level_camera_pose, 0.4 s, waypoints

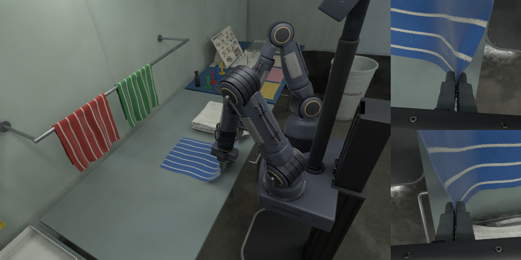R 142 820 963, -12 99 7, -87 -13 48, 2. L 37 822 765, -12 99 6, 87 13 -48, 3. Base. Camera 1772, -7 61 79, 99 11 0
R535705491488599507413487548002 L509705441488599506587513452003 B500500500

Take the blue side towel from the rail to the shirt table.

R512713504522597488416525547000 L488714453522597488584475453005
